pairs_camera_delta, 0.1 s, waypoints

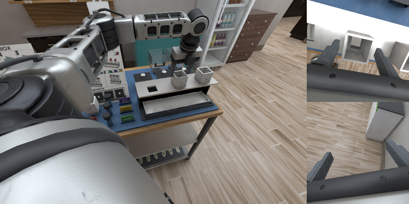R 515 83 -12, 80 16 58, 52 31 -80, 110. L 124 -139 545, -5 53 84, 96 -19 18, 72. Base. Head 45 46. Camera 511, 0 -70 -72

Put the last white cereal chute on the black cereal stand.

R: position x=+0 y=+0 z=+0 | L: position x=-9 y=-19 z=-21 rotation rx=+0.0 ry=+0.4 rz=+0.4 | base forward=+0 left=+0 turn_left=+0.0 | head pan=-0.3 tilt=+0.0
